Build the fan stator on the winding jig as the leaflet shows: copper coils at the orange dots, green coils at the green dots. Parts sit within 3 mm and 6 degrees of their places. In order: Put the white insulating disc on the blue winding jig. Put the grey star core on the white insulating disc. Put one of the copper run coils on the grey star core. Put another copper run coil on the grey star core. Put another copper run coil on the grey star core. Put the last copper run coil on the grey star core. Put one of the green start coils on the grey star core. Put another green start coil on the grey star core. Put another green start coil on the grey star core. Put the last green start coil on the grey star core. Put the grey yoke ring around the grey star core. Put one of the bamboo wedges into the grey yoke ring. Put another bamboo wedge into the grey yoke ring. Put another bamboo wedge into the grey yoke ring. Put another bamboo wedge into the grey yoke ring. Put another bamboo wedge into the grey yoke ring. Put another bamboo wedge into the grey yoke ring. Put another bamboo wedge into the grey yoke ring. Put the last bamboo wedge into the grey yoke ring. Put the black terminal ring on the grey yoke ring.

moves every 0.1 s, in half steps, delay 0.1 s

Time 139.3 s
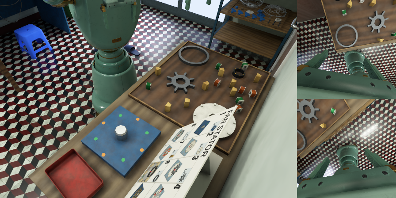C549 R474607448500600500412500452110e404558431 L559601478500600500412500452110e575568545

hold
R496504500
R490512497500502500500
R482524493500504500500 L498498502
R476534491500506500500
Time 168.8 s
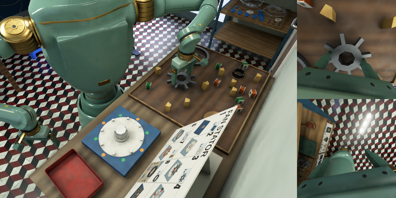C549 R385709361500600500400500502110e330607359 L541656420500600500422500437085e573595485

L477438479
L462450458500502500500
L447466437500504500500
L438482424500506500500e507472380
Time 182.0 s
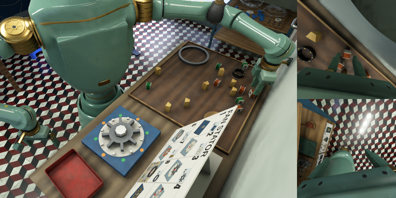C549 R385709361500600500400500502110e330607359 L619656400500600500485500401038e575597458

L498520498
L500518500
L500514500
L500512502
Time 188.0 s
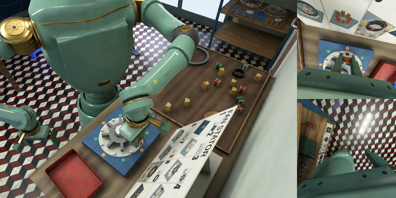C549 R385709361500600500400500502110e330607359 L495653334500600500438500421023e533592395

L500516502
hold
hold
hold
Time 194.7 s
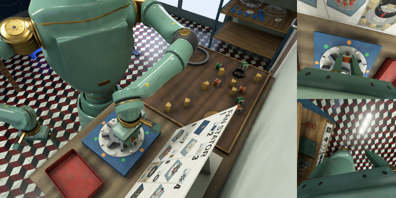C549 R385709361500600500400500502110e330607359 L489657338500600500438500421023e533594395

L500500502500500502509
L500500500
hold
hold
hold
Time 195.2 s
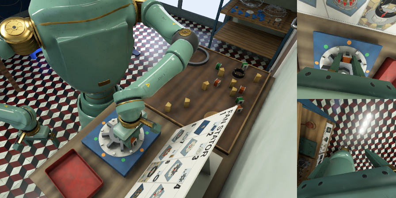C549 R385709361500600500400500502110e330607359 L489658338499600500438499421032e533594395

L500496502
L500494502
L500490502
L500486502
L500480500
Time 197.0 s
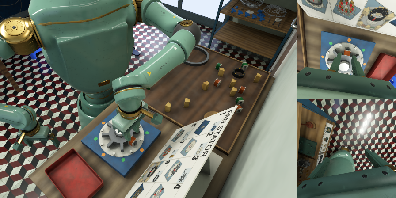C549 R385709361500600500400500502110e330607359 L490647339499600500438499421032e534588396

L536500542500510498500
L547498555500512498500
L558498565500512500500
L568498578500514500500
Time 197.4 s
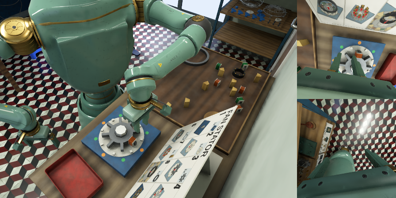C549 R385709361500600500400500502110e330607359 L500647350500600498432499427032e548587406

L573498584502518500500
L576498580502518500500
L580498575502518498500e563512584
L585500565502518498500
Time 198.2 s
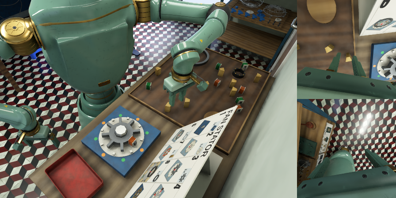C549 R385709361500600500400500502110e330607359 L536647377499600498415498447036e572591441

L601498518502518498500
L604498510500518498500
L610498506500518498500
L610498500500518498500
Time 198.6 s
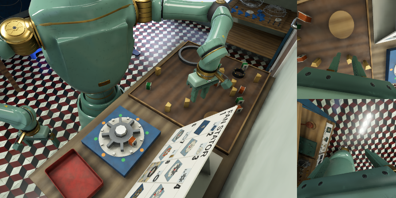C549 R385709361500600500400500502110e330607359 L558646380500600499409499459036e574594451

L608498496500518498504
L607498494500516498500
L604498496500516498500
L594500497500514498500
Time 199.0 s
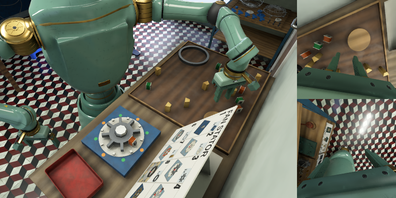C549 R385709361500600500400500502110e330607359 L580646379499600499404499471040e574596451

L580500498500512498500
L562508497498510498500
L546516497498508498500
L526526497500504498503
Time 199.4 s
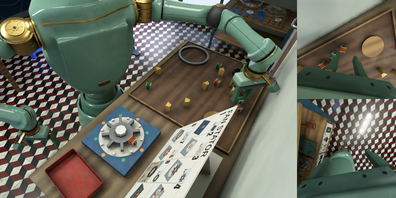C549 R385709361500600500400500502110e330607359 L595648379499600499402499479040e574598448

L510530497
L502526498500500498495
L498520502
L498510502498500500500
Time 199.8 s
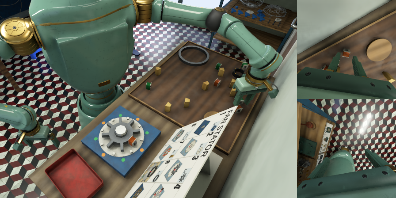C549 R385709361500600500400500502110e330607359 L596653379500600500402500479038e573600447

hold
hold
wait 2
L502506502502500500500
L502512500
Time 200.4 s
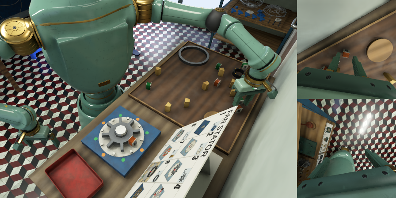C549 R385709361500600500400500502110e330607359 L596654379500600499402500479038e573601448

L500520500
L500522500
L502522500500502500500
L502520500
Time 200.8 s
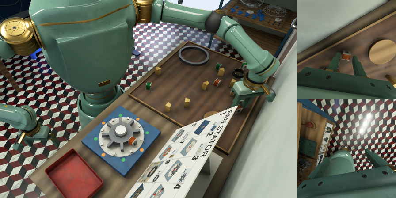C549 R385709361500600500400500502110e330607359 L596659379500600500402500479038e573603447

L500516502
L498512502
hold
hold
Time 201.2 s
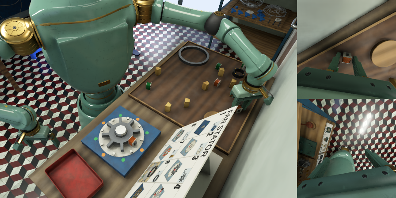C549 R385709361500600500400500502110e330607359 L596662379500600500402500480038e573604447

hold
L500500500500500500493
hold
hold
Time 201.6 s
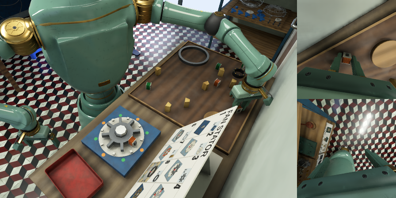C549 R385709361500600500400500502110e330607359 L596662379500600500402500480031e573604447

L500498502
L500498502500500500491
hold
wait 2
L498498500500500500490
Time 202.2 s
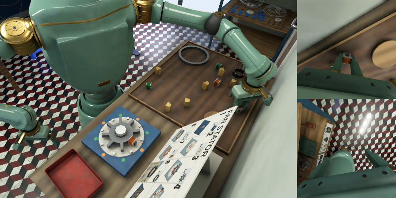C549 R385709361500600500400500502110e330607359 L596662379500600500402500480024e573604447

L500498500500500500490
L500498500500500500490
hold
hold
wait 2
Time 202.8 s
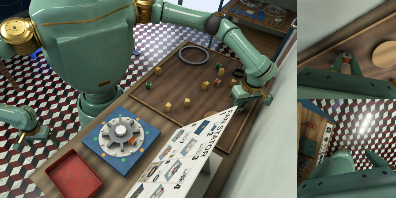C549 R385709361500600500400500502110e330607359 L596662379500600500402500480023e573604446

hold
L500488502
L502476502
L500462500
L496450500
L482440501500502500500
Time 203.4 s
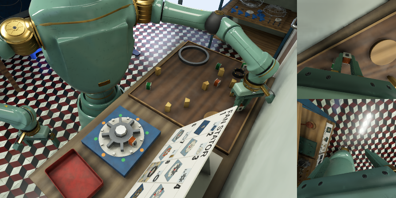C549 R385709361500600500400500502110e330607359 L596656379500600500402500480023e573601447

L466438502500504500500
L438456505502510500500
L410480505502514500500
L397496506500518502500
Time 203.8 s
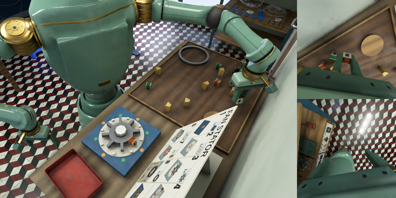C549 R385709361500600500400500502110e330607359 L587646379500600500401500485023e574597450

L395500506500518502500
L393502506502518502500
L391502508502518502500
L391502506500518502500
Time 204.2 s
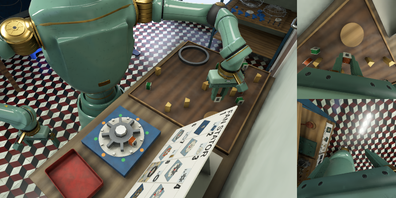C549 R385709361500600500400500502110e330607359 L568646380501600500400501496023e574597451

L390500502500518502500
L390498494500518502500
L391498486500518502500
L393500476500518502500
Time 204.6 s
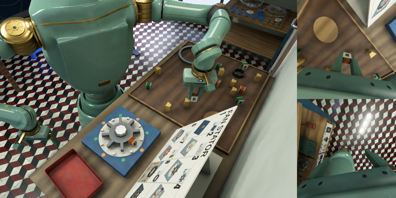C549 R385709361500600500400500502110e330607359 L545646380500600500400500509023e573596446

L396502468500518502500
L396498462500518500500
L396496456500520500500
L405500449500520502500
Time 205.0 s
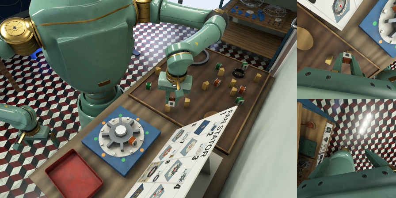C549 R385709361500600500400500502110e330607359 L523646373500600500402500522023e567594430

L413504441500518502500
L415504435498518500500
L416502431498518500500
L418500431498516502500
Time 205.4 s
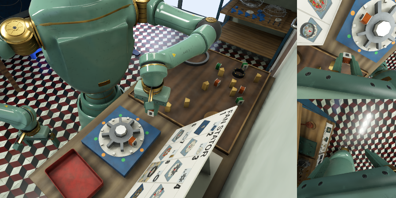C549 R385709361500600500400500502110e330607359 L502647359500600501407500537023e551594407

L420498431498516502500e419514437
L422496432498518500500
L422494432498518500500
L426494434496516500500
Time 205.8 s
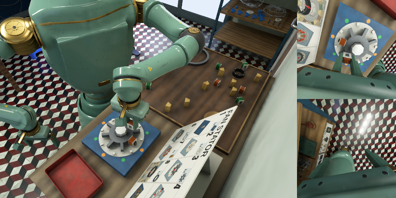C549 R385709361500600500400500502110e330607359 L485647345500600502412499548023e532595394

L429494438496514500500
L439500447498514500500
L448506457498512502500
L464520470498508502500
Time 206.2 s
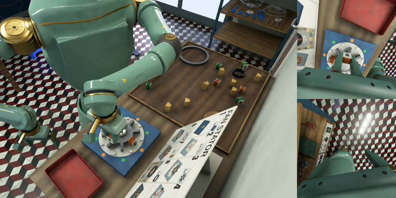C549 R385709361500600500400500502110e330607359 L472646333500600501417499556023e517596389

L479532483498504500500
L492536492
L500534496
L502524498
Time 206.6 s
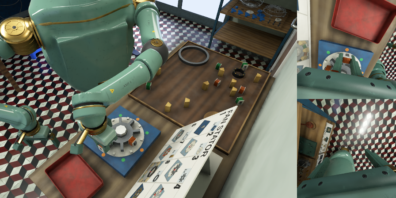C549 R385709361500600500400500502110e330607359 L466653329500600501420500560023e508601387

L500518500
hold
hold
hold
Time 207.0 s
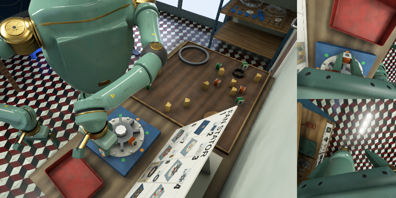C549 R385709361500600500400500502110e330607359 L466656329500600500420500560023e508602387

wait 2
L500500502
L500502502
L500504504
L500504504
L500506504
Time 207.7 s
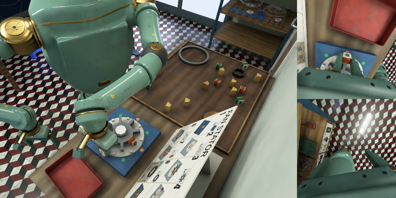C549 R385709361500600500400500502110e330607359 L466657329500600500420500560023e508603387

L502506506
hold
L502500504
hold
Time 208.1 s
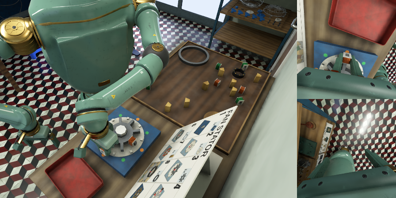C549 R385709361500600500400500502110e330607359 L467658330500600500420500559023e509603388

L502500504
hold
hold
hold
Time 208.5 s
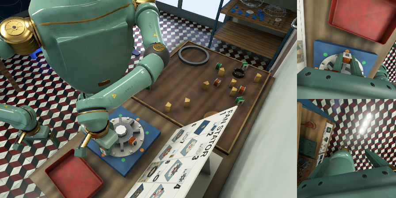C549 R385709361500600500400500502110e330607359 L467658330500600500420500559023e510603388

hold
hold
L500500502
L502500504
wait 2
L500500502
L500500504
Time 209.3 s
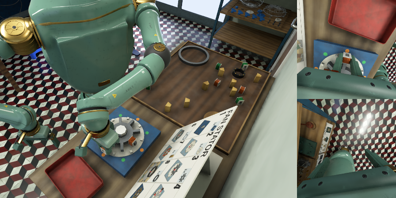C549 R385709361500600500400500502110e330607359 L467658331500600500420500560023e511603388

L502500504
L504500504
L504500506
L504500508
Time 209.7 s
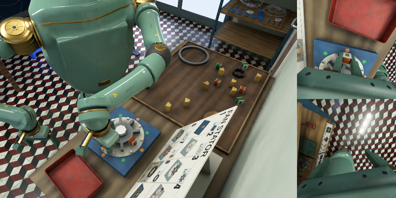C549 R385709361500600500400500502110e330607359 L468658331500600500420500559023e512603388

L505500510
L506500508
L504500508
L504500508
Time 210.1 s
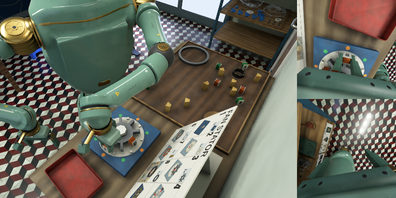C549 R385709361500600500400500502110e330607359 L468658333500600500420500560023e514603388

L504500508
L506500508
L506500508
L506500508
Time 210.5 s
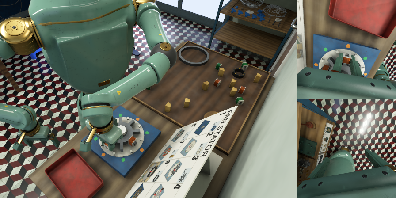C549 R385709361500600500400500502110e330607359 L469658334500600500420500560023e516603389

L504500506
L504500506
L504500506
L504500504
